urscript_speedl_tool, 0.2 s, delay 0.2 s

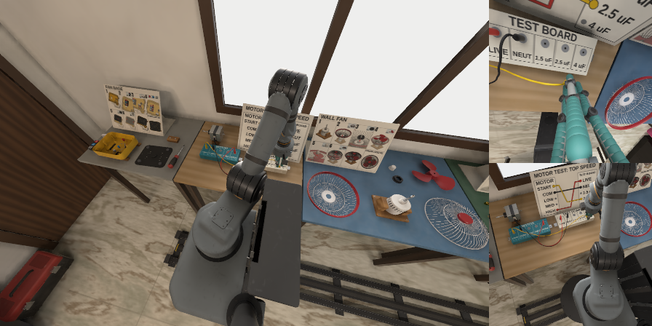R 197 754 535, 9 99 8, 73 -12 67, 14. Base. Head -77 54. Camera 857, 0 81 58, 100 0 0

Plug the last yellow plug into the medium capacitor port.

speedl(in_tool([0.024, 0.027, -0.004, 0.17, 0.37, 0.13]), a=5)
rq_move(255)
set_base([0.000, 0.000, 0.00])
set_head([0.00, 0.00])
